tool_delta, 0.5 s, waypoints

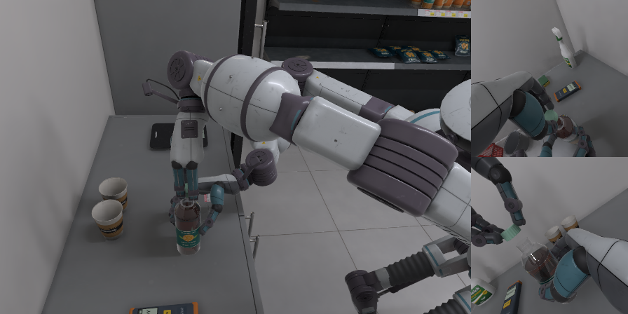R -73 645 539, -35 43 -83, -92 -1 39, 60, tips 22 18 153, 30 98 154, 6 99 154. L -79 506 530, 0 100 0, -14 0 99, 25, tips 21 -34 153, 30 -79 154, 5 -79 155. Camera 1618, 4 62 79, 100 -7 0

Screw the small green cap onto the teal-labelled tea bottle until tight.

R500500500500500500485t500515498i500491499m500494499 L500505523503496500485t500491498i500505499m501505499
